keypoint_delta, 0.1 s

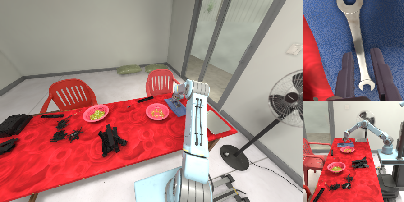R 219 640 764, -7 95 30, 93 -4 36, 21. Base. Camera 678, 0 63 77, 100 0 0

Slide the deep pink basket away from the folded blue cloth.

R498466500497502494505501499 B500500500
